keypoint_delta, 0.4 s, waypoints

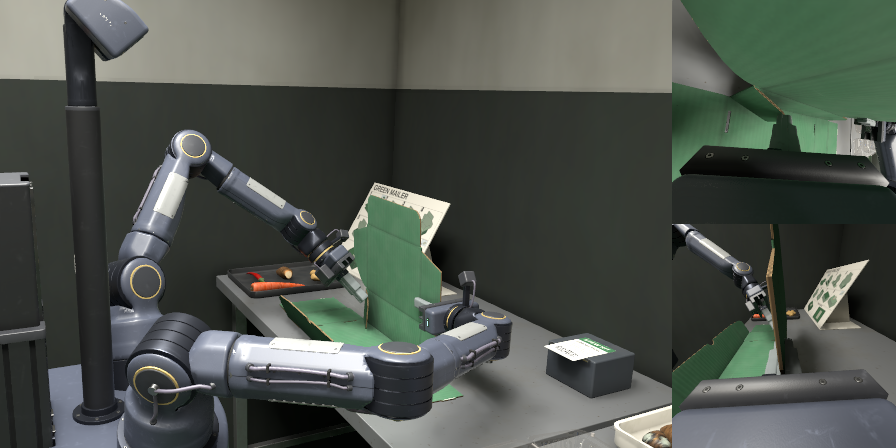R 190 430 1268, -43 4 90, 90 -4 43, 2. L 71 475 1441, 69 67 -29, 34 -65 -68, 0. Base. Camera 559, 0 20 98, 100 -2 0

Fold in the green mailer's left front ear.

R499511501504503502496503498 L436479522480496464478505469 B500500500
